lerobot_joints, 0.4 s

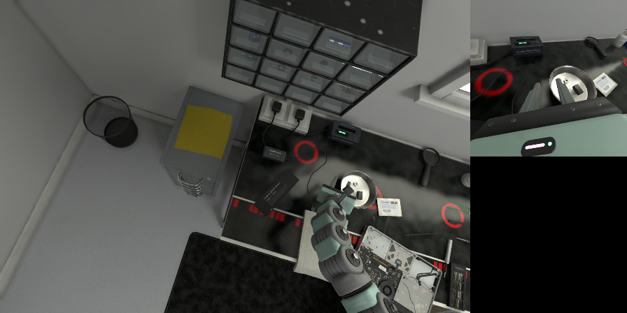R joints -36 -7 22 24 -13 -21 -114, 578 -124 836, 70 -38 -61, -20 -92 34, 36. Torso joints 455. Base. Camera 289 314 1719, 28 -3 -96, 28 -95 12
{"j1.pos": -35.7, "j2.pos": -7.3, "j3.pos": 22.4, "j4.pos": 24.2, "j5.pos": -13.0, "j6.pos": -21.1, "j7.pos": -113.6, "grip.pos": 33, "t1.pos": 455.1, "forward.pos": 0.0, "left.pos": 0.0, "turn_left.pos": 0.0}

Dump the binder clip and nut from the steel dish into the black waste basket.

{"j1.pos": -38.1, "j2.pos": -6.1, "j3.pos": 20.9, "j4.pos": 20.9, "j5.pos": -16.0, "j6.pos": -18.2, "j7.pos": -112.0, "grip.pos": 33, "t1.pos": 455.0, "forward.pos": 0.0, "left.pos": 0.0, "turn_left.pos": 0.0}
